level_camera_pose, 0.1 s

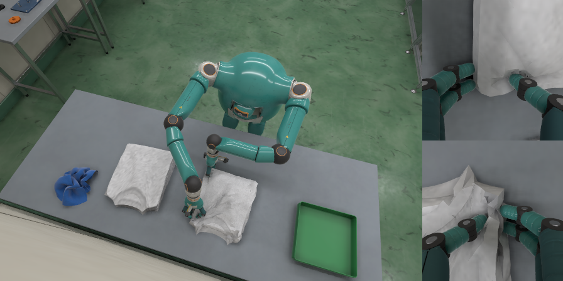R -72 1197 221, -1 92 -38, -96 10 28, 14, tips 0 -15 142, 12 17 144, -12 16 144. L 5 1194 455, -7 97 -24, -28 -25 -93, 42, tips 0 29 145, 12 -29 146, -12 -29 146. Base. Camera 1218, 1 88 47, 100 -1 0
R482799305499592462404510528014t500500500i500500500m500500500 L501798364493597476472475407042t500500500i500500500m500500500 B500500500

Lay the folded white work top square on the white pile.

R482799305499592462405511528019t500492504i500505503m500505503 L501799363492596474473473408034t500496500i500505500m500504500
